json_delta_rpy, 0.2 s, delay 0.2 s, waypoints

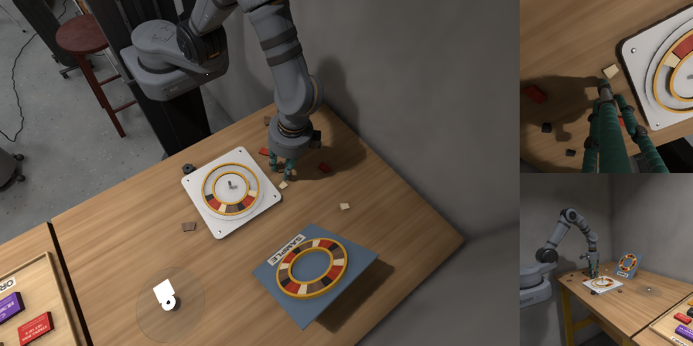R 536 112 17, 0 0 -100, 28 -96 0, 37. Base. Camera 785 -159 681, -37 28 -89, 57 82 2

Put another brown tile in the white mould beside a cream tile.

{"arm": {"position": {"x": -0.1, "y": 0.0, "z": 0.3}, "rotation": {"roll": 0.0, "pitch": -0.1, "yaw": -0.5}}, "base": {"forward": 0.0, "left": -0.6, "turn_left": 0.0}}
